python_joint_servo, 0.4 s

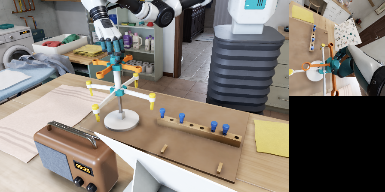R joints 61 44 52 59 -104 -61, 525 -530 294, -1 0 -100, 70 72 -1, 31, tips 15 22 124, 24 67 126, 6 68 125, -10 40 65, -21 39 59. Torso joints 463. Base. Camera 1229 -238 553, -84 -23 -49, -24 97 -4
arm.servo_j([1.061, 0.770, 0.912, 1.031, -1.816, -1.067])
arm.gripper.move(0.031)
arm.move_thumb(0.015, 0.022, 0.124)
arm.move_index(0.024, 0.067, 0.126)
arm.move_middle(0.006, 0.068, 0.125)
arm.move_ring(-0.010, 0.040, 0.065)
arm.move_little(-0.021, 0.039, 0.059)
torso.move(0.463)
base.move(0.000, 0.000, 0.000)

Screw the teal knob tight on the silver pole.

arm.servo_j([0.823, 0.849, 1.236, 1.075, -1.645, -0.623])
arm.gripper.move(0.014)
arm.move_thumb(0.017, 0.040, 0.120)
arm.move_index(0.023, 0.058, 0.123)
arm.move_middle(0.006, 0.061, 0.123)
arm.move_ring(-0.010, 0.041, 0.061)
arm.move_little(-0.020, 0.040, 0.055)
